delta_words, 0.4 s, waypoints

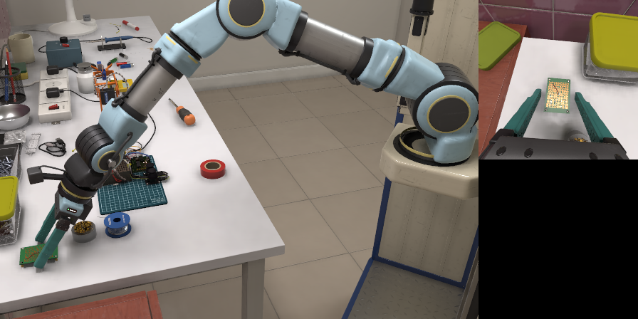R -383 667 779, -54 82 -17, -30 1 96, 68. Camera 685, 0 51 86, 100 0 0

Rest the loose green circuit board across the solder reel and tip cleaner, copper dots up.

R right 0 close 40
